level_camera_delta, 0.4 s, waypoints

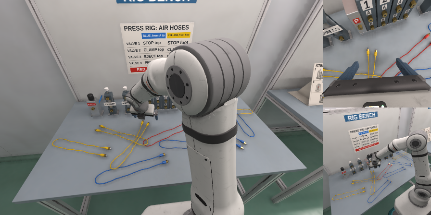R -86 512 533, 6 90 42, 99 0 -15, 110. Base. Head -6 40. Camera 1431, 0 64 77, 100 0 0

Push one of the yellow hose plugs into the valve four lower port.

R499511504500503500460 B500500500 E500500
